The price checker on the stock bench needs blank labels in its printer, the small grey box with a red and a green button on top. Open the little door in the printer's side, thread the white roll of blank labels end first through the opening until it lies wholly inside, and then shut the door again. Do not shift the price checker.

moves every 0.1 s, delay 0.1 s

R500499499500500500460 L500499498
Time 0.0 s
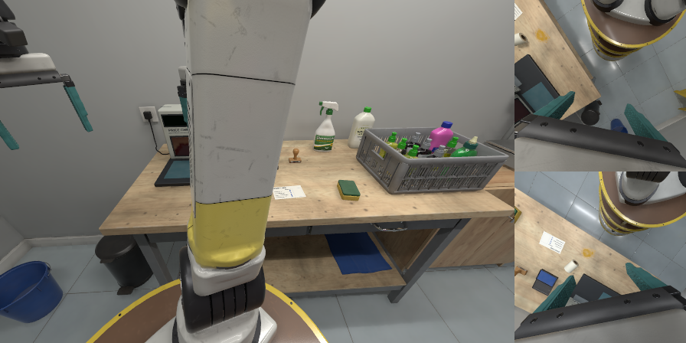C533 R467548379500600500434500425110e497481297 L388541349500600500434500425110e412487265

R501506508502497500460
R502517523505493499460
R503526537508490498500
R504530546511488497460
R506532550512487497460
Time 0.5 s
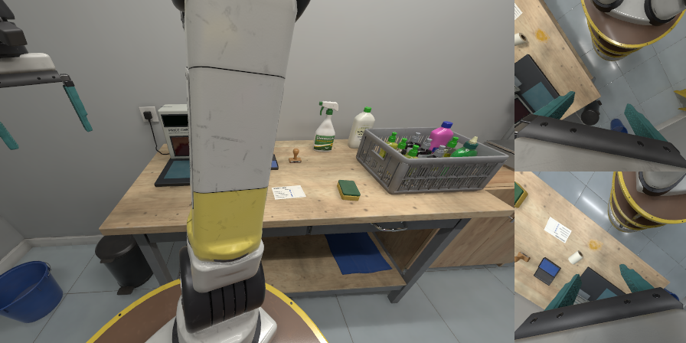C533 R468559395502599510445509417070e494482304 L388541349500600500434500425110e412487265

R506534550512486498470
R506535551512486498500
R506534552512486497500
R506534553512486497500
R505534553513486498500
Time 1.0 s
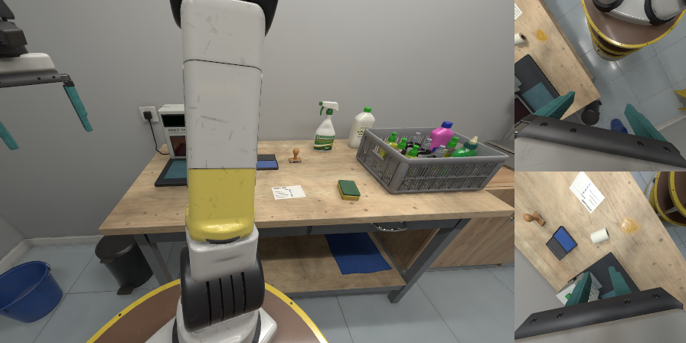C533 R471576421502596528466527410040e490483317 L388541349500600500434500425110e412487265

R505535552513486498500
R505535551512486498500
R504534551512486498500
R504532550513486497500
R504529545512487498500
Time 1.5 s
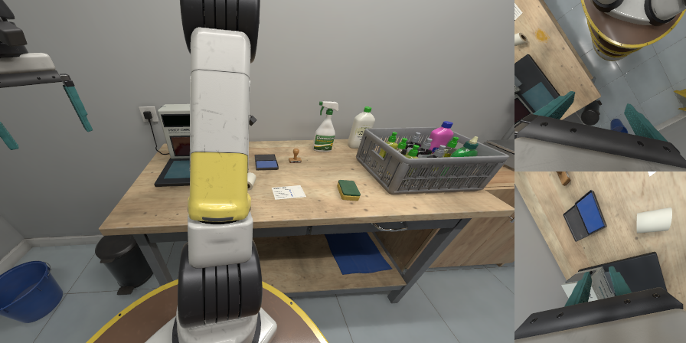C533 R473596449495588547492546412040e486491338 L388541349500600500434500425110e412487265

R504526538510489498500
R503516526507493499500
R501506510504497500500
hold
hold
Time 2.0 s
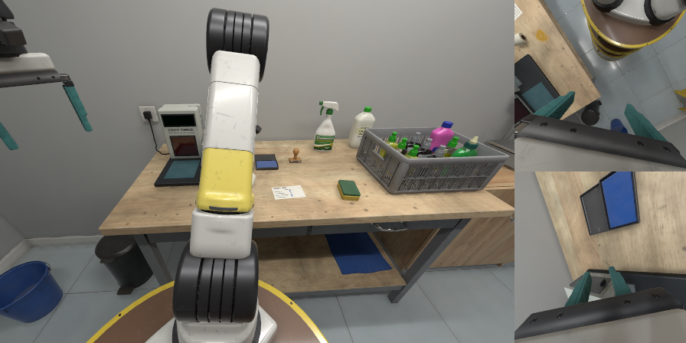C533 R475606464491582556505557418040e489500352 L388541348500600500434500425110e412487264

hold
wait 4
R500498498
R499497498
hold
hold
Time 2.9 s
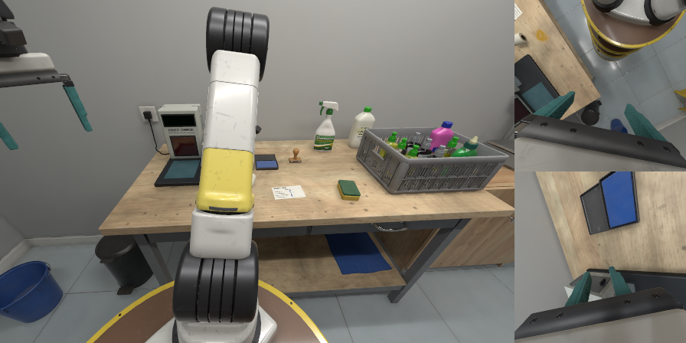C533 R474605464490582556505557418040e490500352 L388541349500600500434500425110e412487265

R500500499500500500496
R497503501
R492507504
R490510506500500500506
R490511507
R491509506
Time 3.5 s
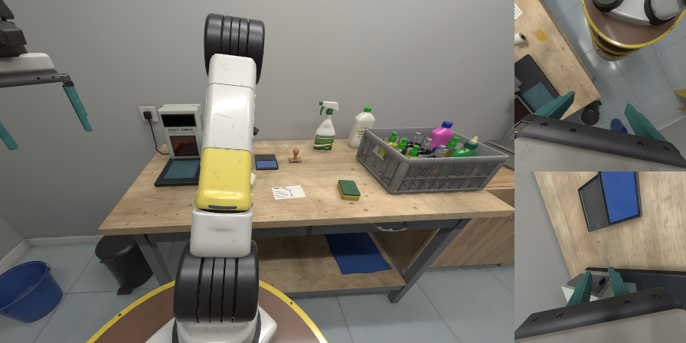C533 R471608466490582556505557418036e487502355 L388541349500600500434500425110e412487265

R492505503501500500464
R495502500
hold
hold
hold
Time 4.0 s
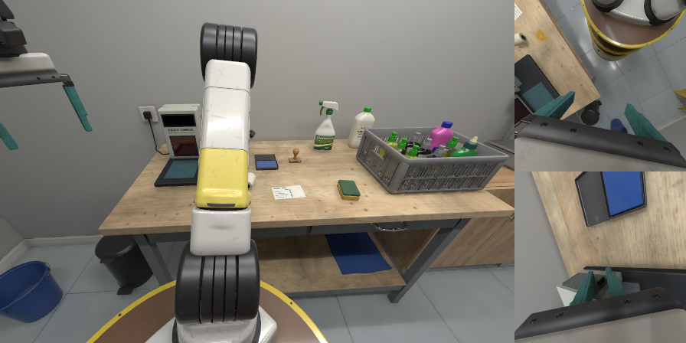C533 R468612468491582557505557418015e485504358 L388541349500600500434500425110e412487264

hold
R499498499500499500500
R500498499500497500500
R503498500501493500500
R507498501501489501500
